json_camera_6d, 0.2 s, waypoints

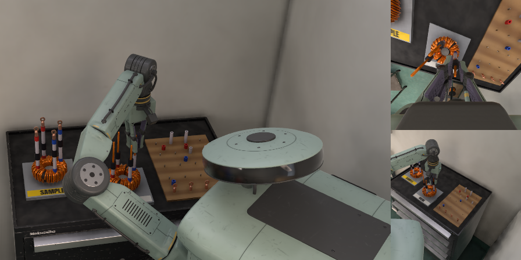R -171 37 1877, -10 82 56, 81 -26 52, 13. Base. Camera 1244, 10 -82 -56
{"arm": {"position": [-0.171, 0.037, 1.877], "rotation": [-0.577, -0.508, 0.639, 0.810, -0.261, 0.525], "gripper": 0.013}, "base": [0.000, 0.000, 0.000]}

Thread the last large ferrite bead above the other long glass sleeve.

{"arm": {"position": [-0.172, 0.049, 1.885], "rotation": [-0.577, -0.508, 0.640, 0.811, -0.262, 0.524], "gripper": 0.000}, "base": [0.000, 0.000, 0.000]}
